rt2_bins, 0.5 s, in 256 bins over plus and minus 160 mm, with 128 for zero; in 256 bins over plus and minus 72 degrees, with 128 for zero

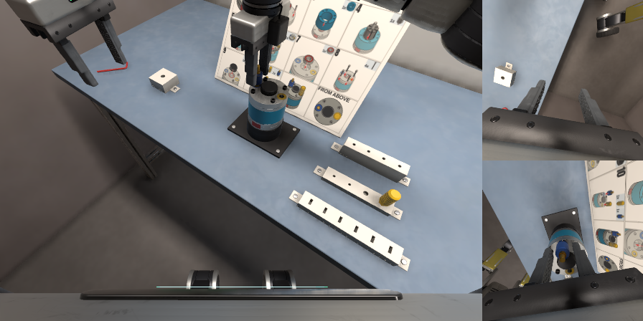R 505 -34 159, -1 -1 -100, 80 -60 -1, 35. L 450 239 212, 0 0 -100, -90 44 0, 59. Base. Head 0 57. Camera 110 0 439, 54 0 -84, 0 -100 0

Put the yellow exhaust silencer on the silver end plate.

0 122 121 159 129 127 128 181 128 128 128 128 128 128 117 128 128 128 128 128
